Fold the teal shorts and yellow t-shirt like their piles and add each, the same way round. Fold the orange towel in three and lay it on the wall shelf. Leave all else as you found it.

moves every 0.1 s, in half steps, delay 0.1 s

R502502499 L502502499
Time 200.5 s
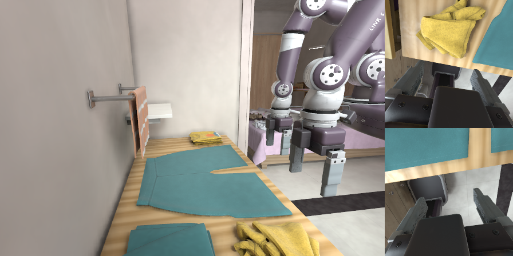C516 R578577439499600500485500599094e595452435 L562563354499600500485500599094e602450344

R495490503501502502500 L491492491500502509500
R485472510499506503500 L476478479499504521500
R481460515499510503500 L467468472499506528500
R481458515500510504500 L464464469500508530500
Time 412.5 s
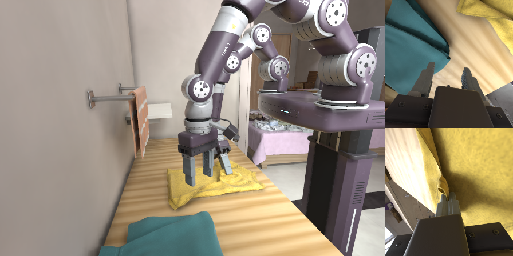C516 R532602438524575438474567570004e537494479 L499570374500600500568500573056e540458384

R502502504 L476518544501472502500
R502502504 L482522534501472502500
R502502504 L487524523500470500500
R502502504 L488524520500470500500
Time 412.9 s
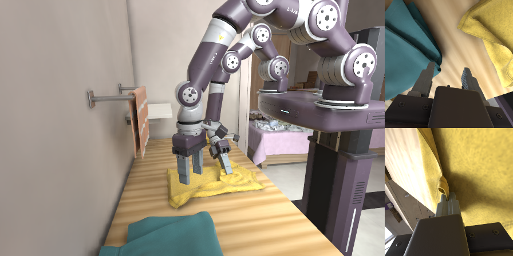C516 R532602439524575438474567570004e537493480 L494575382501600500548500588056e536462389

R502502504 L488524520501472502500
R502502504 L488524520501472502500
R502502504 L488524520500472500500
R500504504 L487524518500470500500
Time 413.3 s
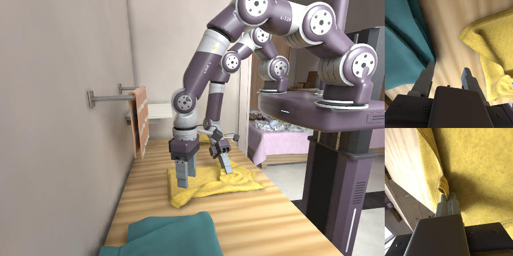C516 R532602440524575438474567570004e537493480 L492579386501600500530500595056e533468391

L487524518499470503500
R502502504 L488524520499472503500
L490524519500472500500
R502502504 L488524520500472500500
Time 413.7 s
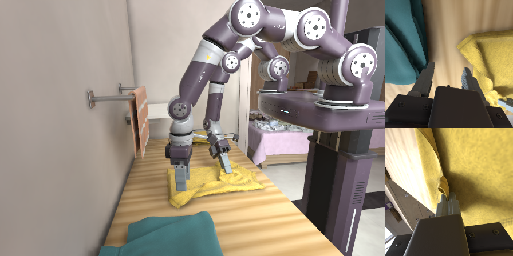C516 R532602441524575438474567570004e537494481 L488585391500600500505500600056e531473394

R502502504 L488524520501472502500
R502502504 L488524520501472502500
R502504504 L489522517500474500500
L494512510500486500500
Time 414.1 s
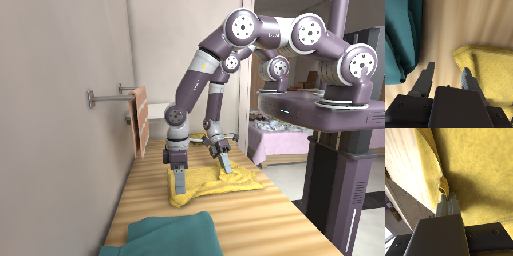C516 R532603441524575438474567570004e537494481 L485589394500600500486500599056e529478396

hold
hold
hold
hold
L504508503500488500492
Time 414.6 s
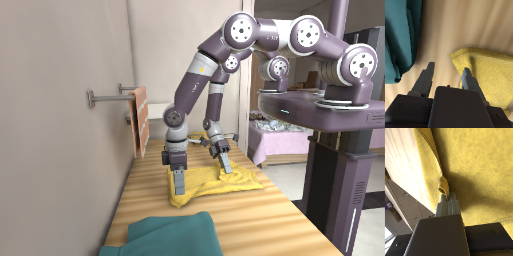C516 R532603441524575438474567570004e537494481 L485590395500600500485500599056e528479396

L505514504500476500500
L503516505498474501500
L503516505498474501500
L504516507501474502500
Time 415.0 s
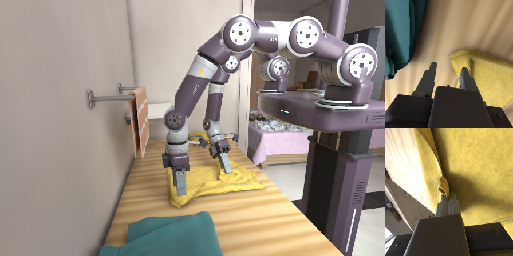C516 R532603441524575438474567570004e537494481 L485592395500600499469501595048e528481397

L505516506501474502500
L505516504500474500500
L503516505500474500500
L504516507500474500500
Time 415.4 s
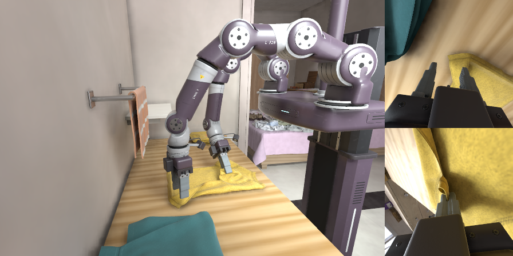C516 R532603441524575438474567570004e537494481 L486596397500600500451500587048e527484398

L505516506500474500500
L505518504500474500500
L503518505500474500500
L502524504
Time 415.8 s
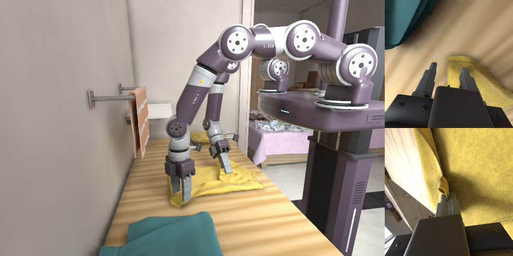C516 R532603441524575438474567570004e537494481 L486599398500600500434500575048e527487399

L501530502499496503500
L503534501
L503532501500500500500
L500520500
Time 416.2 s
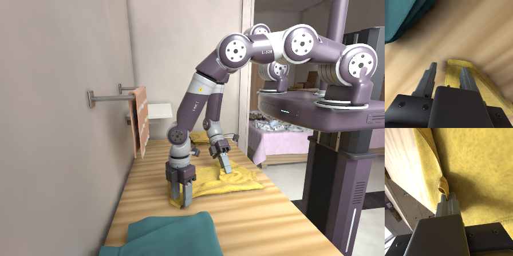C516 R532603441524575438474567570004e537494481 L487606398500600499431500572048e526492399

L502508499
hold
R503500501498500501500
hold
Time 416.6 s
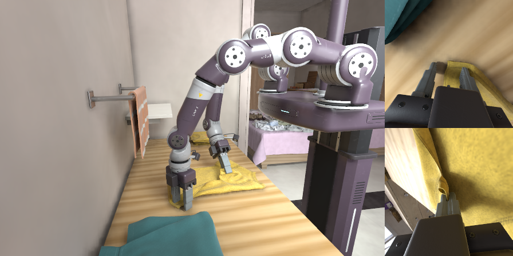C516 R532603441524574438474567570004e537494482 L487607398500600500431500572048e526493399

hold
hold
L501504502
L501506502
L502506499
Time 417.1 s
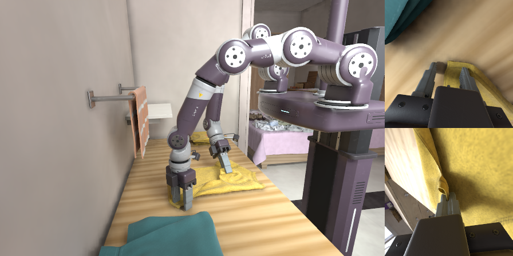C516 R532603441524574437473567569004e537494482 L486608398500600500431500572048e526494399

L502508499
L502508499
L503508501
hold
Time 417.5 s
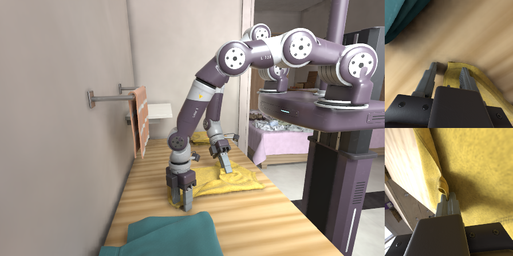C516 R532602441524574437473567569004e537494482 L486608398499600500431500572048e526494399

hold
hold
L502510499
hold
L504508500
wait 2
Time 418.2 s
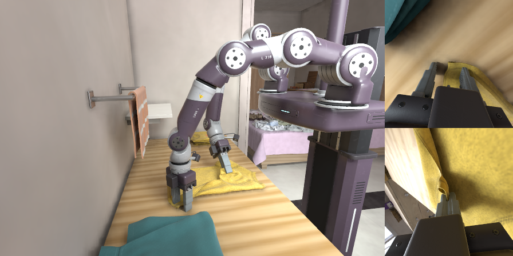C516 R532602441524574437473567569004e537494482 L486608398499600500431499572048e526494399

hold
L503508501499500498460
L501508502499500498460
L500508504499500498461
L500508504
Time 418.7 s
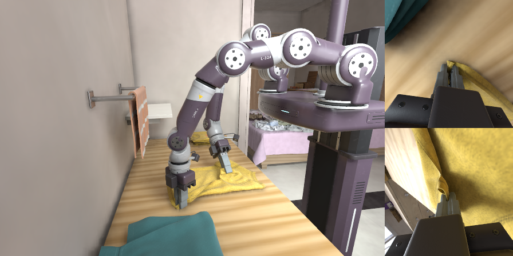C516 R532602441524574437473567569004e537494482 L486608399500600500431500572003e526495399

L500508504
L500508504
L498508505
L498508505
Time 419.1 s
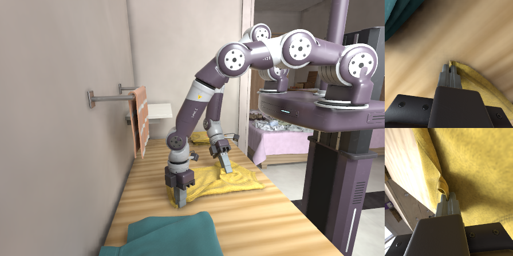C516 R532602441524574437473567569004e537494482 L485608400500600500431500572003e526495400

L500508504
hold
hold
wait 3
L502500504494506501500
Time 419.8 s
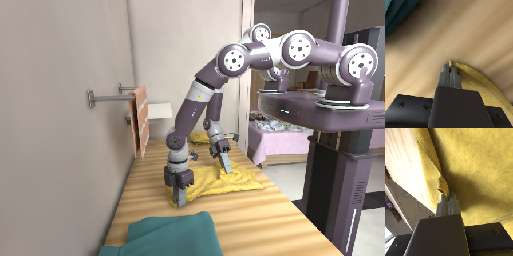C516 R532602441524574437473567569004e537494482 L485608400500600500431500572003e526496400

L501490506488512499500
L499482507486514498500
L499478507487516500500
L499478507487516500500
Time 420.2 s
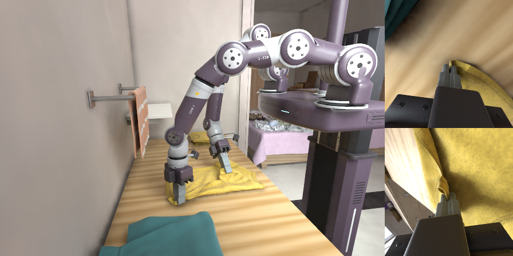C516 R532602441524574437473567569004e537494482 L484605401500600492437506578003e526493404

L499478507486514498500
L496486513481516499500
L492494520476516501500
L490496521474516502500
